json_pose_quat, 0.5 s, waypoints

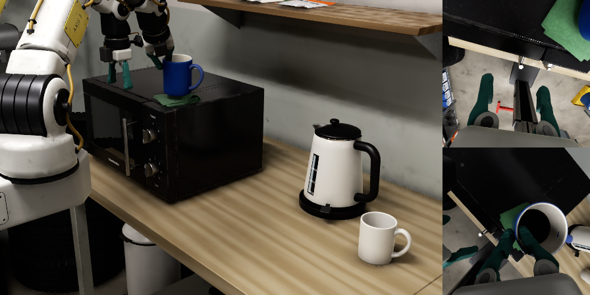R 559 180 1234, 39 32 -86, 86 -47 21, 4. L 467 255 1184, 0 0 -100, 0 -100 0, 72. Camera -245 -1018 1552, 60 71 -36, 77 -64 0
{"right": {"position": [0.559, 0.180, 1.234], "rotation": [0.032, -0.816, -0.516, -0.258], "gripper": 0.004}, "left": {"position": [0.467, 0.255, 1.184], "rotation": [0.001, 1.000, 0.000, -0.001], "gripper": 0.072}}

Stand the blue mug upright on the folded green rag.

{"right": {"position": [0.558, 0.179, 1.223], "rotation": [0.030, -0.815, -0.517, -0.260], "gripper": 0.000}, "left": {"rotation": [0.000, 1.000, 0.000, 0.000]}}
